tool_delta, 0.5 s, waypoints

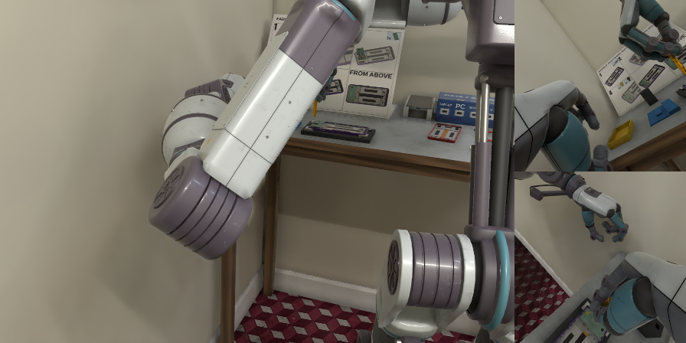R 178 327 1398, 20 98 -5, -98 20 2, 0, tips 23 57 150, 33 65 153, 8 60 152. L -46 375 1365, 4 73 68, -15 68 -72, 15, tips 24 -33 133, 26 -83 135, 8 -54 93. Base. Camera 1254, 1 37 93, 100 -3 0

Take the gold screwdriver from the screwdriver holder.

R501499493t501508497i499495498m499498499 L500500500500500500501t500500500i500500500m500500500 B500500500
